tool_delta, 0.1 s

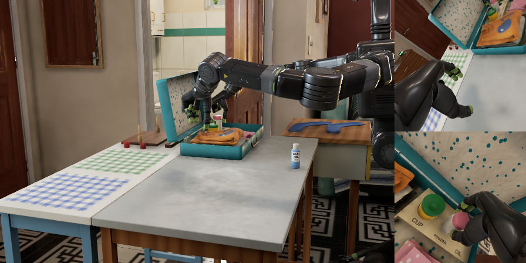R 82 377 1920, 0 100 0, -98 0 20, 33, tips 16 21 125, 24 70 125, 6 69 125, -10 43 56, -22 42 51. L 3 277 1372, -5 99 10, 45 11 -89, 67, tips 15 -6 124, 23 -88 126, 6 -88 125, -10 -40 66, -21 -39 59. Base. Camera 460, 0 22 98, 100 2 0

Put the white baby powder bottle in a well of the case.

R500501505500500500485t501516497i499491498m500493498r500500500l501499501 L500500500500500500499t500499500i500501500m500501500r500500500l501500500 B500500500
